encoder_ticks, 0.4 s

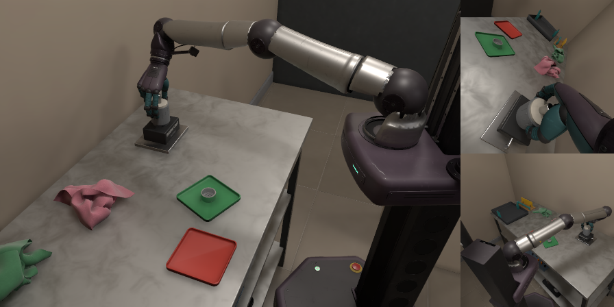R joints 35 82 -3 17 39 91 -109, 652 -295 110, 1 0 -100, 35 94 0, 52, tips 15 12 124, 23 79 126, 6 78 125, -10 43 56, -22 41 51. Torso joints 729. Base. Camera 482 784 766, -4 -79 -61, -100 4 2
2449,2980,2009,2244,2493,3088,812,52,15,12,124,23,79,126,6,78,125,-10,43,56,-22,41,51,729,0,0,2048

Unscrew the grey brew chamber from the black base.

2453,2913,2010,2379,2509,2992,844,61,15,7,124,24,85,126,6,84,126,-11,44,55,-21,41,51,729,0,0,2048
